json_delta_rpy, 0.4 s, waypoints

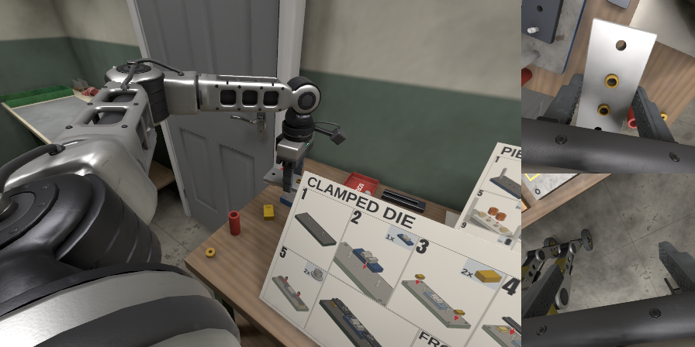R 306 -460 369, 0 0 -100, 0 -100 0, 110. L 437 373 178, 0 0 -100, -92 -38 0, 56. Base. Head 52 36. Camera 95 69 520, 50 64 -58, 79 -62 0

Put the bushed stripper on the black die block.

{"right": {"position": {"x": -1.0, "y": -0.5, "z": 0.2}}, "left": {"position": {"x": 18.8, "y": -0.3, "z": -8.8}, "rotation": {"roll": 0.1, "pitch": -0.4, "yaw": -10.2}, "grip": 0.42}, "head": {"pan": -0.1, "tilt": 0.0}}
